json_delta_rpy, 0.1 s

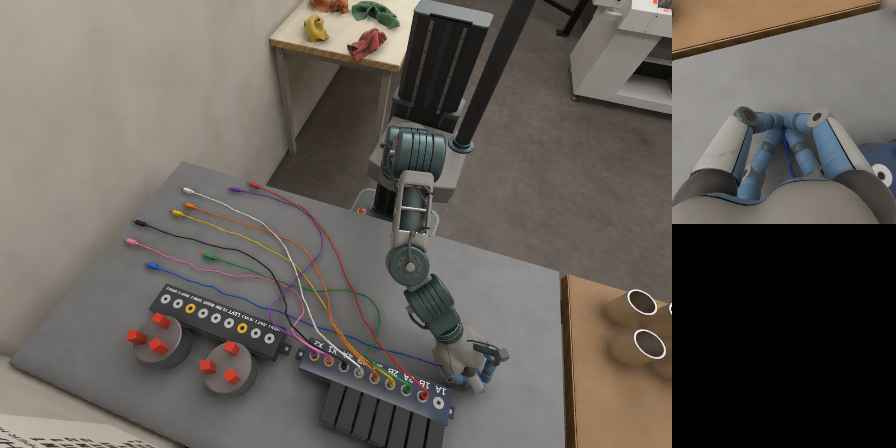R 684 359 30, 15 66 -74, 57 -67 -47, 11, tips 0 -14 157, 13 0 158, 0 16 159, -16 0 159. Base. Camera 929 117 806, -52 -22 -83, -42 91 2

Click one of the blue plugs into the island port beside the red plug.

{"arm": {"position": {"x": -5.1, "y": -0.4, "z": -1.4}, "rotation": {"roll": 0.1, "pitch": 0.0, "yaw": -1.8}, "grip": 0.03, "thumb": {"thumb_x": 0.0, "thumb_y": -3.8, "thumb_z": 0.0}, "index": {"index_x": 4.6, "index_y": 0.0, "index_z": 0.0}, "middle": {"middle_x": 0.0, "middle_y": 4.6, "middle_z": 0.4}, "ring": {"ring_x": -4.9, "ring_y": 0.0, "ring_z": 0.0}}}
